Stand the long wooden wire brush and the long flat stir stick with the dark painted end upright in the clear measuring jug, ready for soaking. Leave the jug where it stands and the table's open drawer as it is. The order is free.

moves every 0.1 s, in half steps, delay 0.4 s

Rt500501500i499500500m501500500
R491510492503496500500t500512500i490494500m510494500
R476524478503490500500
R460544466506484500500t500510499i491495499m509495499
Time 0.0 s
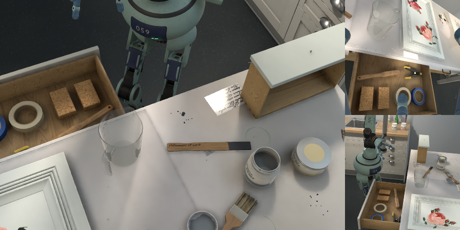C558 R456708465506545411401490488142t500418647i571541647m429541647e518637558

R453560458510478502500t500507499i491495499m509495499
R456570459510474505500t500506500i490495500m510495500
R462574462511472506500t500505500i490494500m510494500
R473570468513472512500t500506500i489494500m511494500
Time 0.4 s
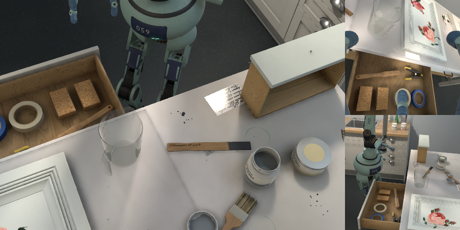C558 R453711462511547412402490483126t500429647i561535647m439535647e512636554

R482562473514474517500t500507500i490494500m510494500
R493548480514476519500t500508500i490494500m510494500
R500536484517476522500t500509500i490494500m510494500
R505530488518478524500t500509500i490494500m510494500
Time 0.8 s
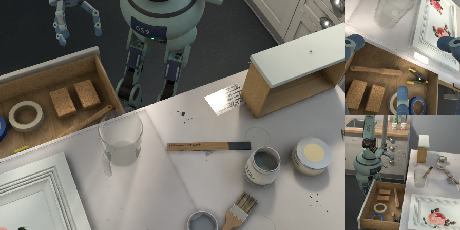C558 R443729453527556422409487460100t500438646i548528647m452528647e485639536

R506528489517478525500t500509500i496497500m504497500
R506528489517478525500t500511500i496497500m504497500
R505532488515478524500t500512500i497498500m503498500
R507534486515478524500t500503500i493496499m507496499
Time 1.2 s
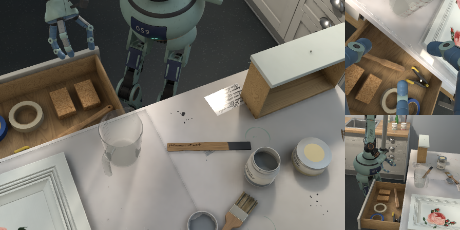C558 R442738450530568433420481444078t500447646i538522647m462522647e479641531

R508538488517478525500t500513497i479488493m521488493
R508540488517478525500t500506499i493496498m507496498
R507542486517476522500t500516496i487493495m513493495
R507542486517476522500t500496502i511507504m489507504
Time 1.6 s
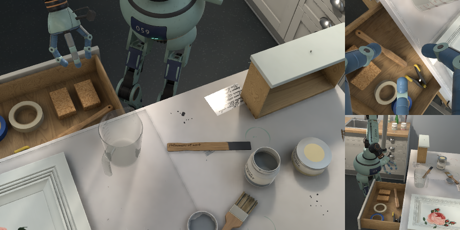C558 R444746447526582449437475427059t500461647i531518647m469518647e479643527

R507544486515476524500t500494502
R508546488514476525500
R506546489512476524500m495503501
R505544490514474522500i502501500
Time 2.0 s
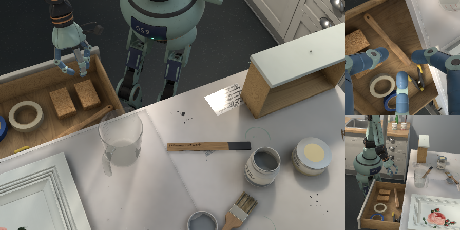C558 R445754445519591463453475415031t500472644i518510642m482510642e478645522

R505544490514474522500
R505544490512474524500
R506544492510474523500
R506544492511474522500
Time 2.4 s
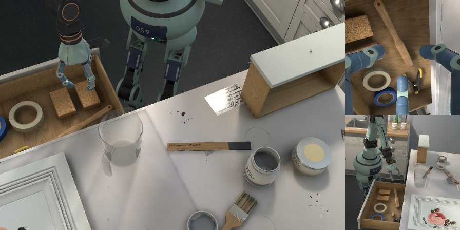C558 R446766442506597477478479405055t500464647i531518647m469518647e478649513

R505542490511474522500
R503542492511472522500
R503542495510472521500
R503536495507476518500
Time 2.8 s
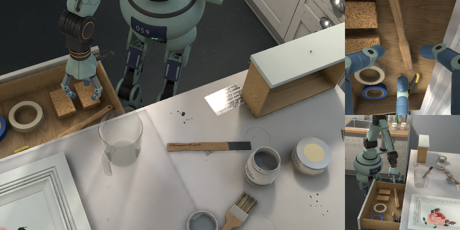C558 R447774441495599485498485401056t500464647i531518647m469518647e478652507

R503530495506482513500
R502518496504488510500
R502508499501494504500
hold
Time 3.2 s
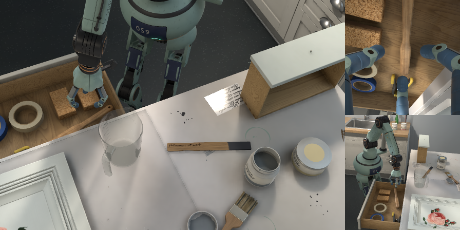C558 R447784439482598491520494402056t500464647i531518647m469518647e480657500

R500500500
hold
R500506500503496503500
R502516499504490507500
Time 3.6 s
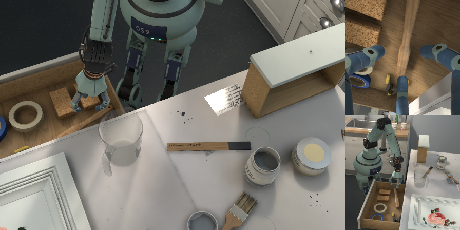C558 R447787438477597491528498404056t500464647i531518647m469518647e480660496

R503528495505484509500
R505536493508480512500
R505538493507476515500
R505542493507474518500
R508544493509474516500
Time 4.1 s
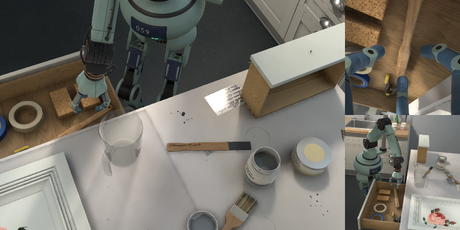C558 R447789438475596492531500405056t500464647i531518647m469518647e481661495

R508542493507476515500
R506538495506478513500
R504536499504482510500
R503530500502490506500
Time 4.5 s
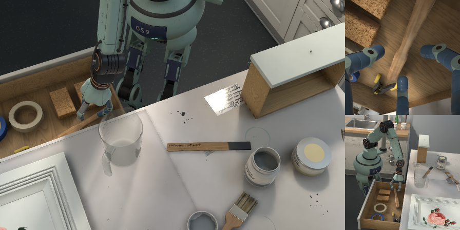C558 R448799436465593493549511413056t500464647i531518647m469518647e483669487

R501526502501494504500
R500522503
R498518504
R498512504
